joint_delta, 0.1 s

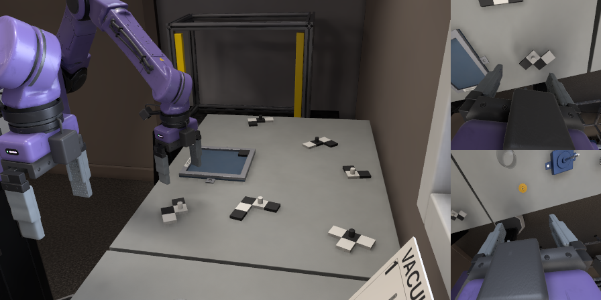R joints 138 53 54 81 73 123 159, 527 -370 1117, 0 0 -100, 0 -100 0, 94. L joints 145 -14 20 88 15 -65 20, 513 49 958, -1 3 -100, -40 -92 -3, 94. Torso joints 713. Base. Camera 909 -754 1423, -30 85 -43, 95 31 -4

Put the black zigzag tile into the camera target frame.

R499500500501500499501500 L494506524495489513512500 T501
